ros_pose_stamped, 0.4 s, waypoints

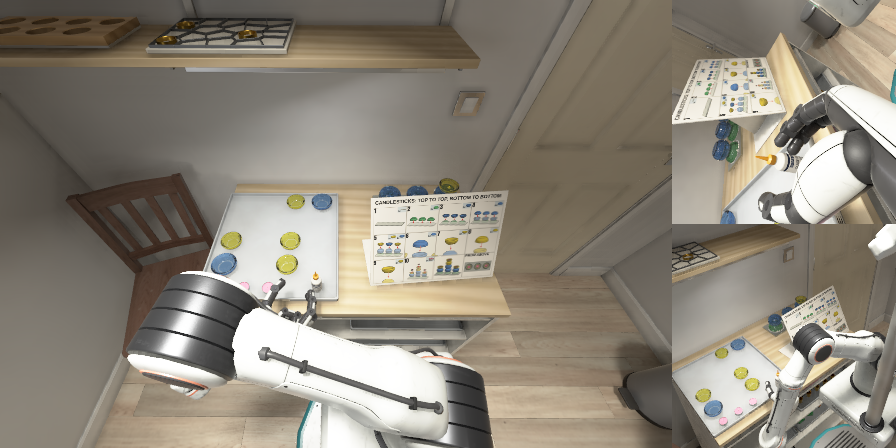R 357 274 115, 97 -25 -5, -25 -89 -38, 64, tips 21 24 177, 33 109 178, 9 110 178, -14 57 94, -30 56 85. Base. Head 0 50. Camera 17 159 828, 64 0 -77, 0 -100 0
pose: {position: {x: 0.3568, y: 0.2741, z: 0.1145}, orientation: {x: -0.688, y: 0.227, z: -0.688, w: 0.047}}
gripper: {position: 0.0644}
thumb: {thumb_x: 0.0212, thumb_y: 0.0238, thumb_z: 0.1768}
index: {index_x: 0.0334, index_y: 0.1091, index_z: 0.1781}
middle: {middle_x: 0.0091, middle_y: 0.1098, middle_z: 0.1778}
ring: {ring_x: -0.0140, ring_y: 0.0569, ring_z: 0.0940}
little: {little_x: -0.0301, little_y: 0.0558, little_z: 0.0847}
base: {forward: 0.0000, left: 0.0000, turn_left: 0.000}
head: {pan: -0.001, tilt: 0.881}

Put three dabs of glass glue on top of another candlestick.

pose: {position: {x: 0.3533, y: 0.2298, z: 0.0858}, orientation: {x: -0.815, y: 0.082, z: -0.572, w: -0.045}}
thumb: {thumb_x: 0.0213, thumb_y: 0.0236, thumb_z: 0.1768}
index: {index_x: 0.0334, index_y: 0.1086, index_z: 0.1782}
middle: {middle_x: 0.0091, middle_y: 0.1103, middle_z: 0.1778}
ring: {ring_x: -0.0141, ring_y: 0.0569, ring_z: 0.0941}
little: {little_x: -0.0303, little_y: 0.0556, little_z: 0.0847}
base: {forward: 0.0002, left: 0.0000, turn_left: 0.000}
